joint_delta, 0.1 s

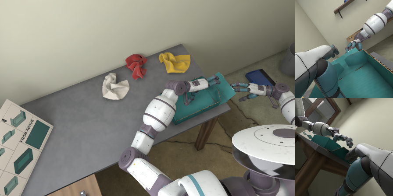R joints 36 46 -11 75 139 -67 -101, 666 -373 705, 33 69 -64, 29 58 77, 119, tips 21 -14 152, 30 130 153, 6 131 155. L joints 71 21 -52 91 80 -51 -41, 704 -157 780, 5 -40 -92, -14 90 -40, 119, tips 21 44 130, 30 -160 130, 6 -160 131. Torso joints 403. Base. Camera 47 354 2007, 51 -12 -85, -29 -96 -4

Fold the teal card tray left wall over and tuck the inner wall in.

R501500500499500500500500t500501501i500500500m500500500 L501498497494497498502499t501500499i500500500m500500500 B500500500
